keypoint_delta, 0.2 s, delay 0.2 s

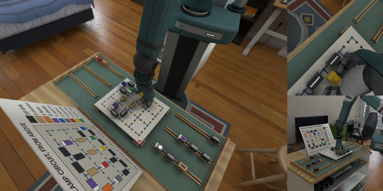R 5 536 370, -47 80 37, 63 60 -50, 21, tips 15 36 125, 23 71 100, 5 74 105. Base. Camera 599, 4 83 56, 100 -5 0

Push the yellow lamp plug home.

R499491500503502498497497502t500500500i500500500m500500500 B500500500
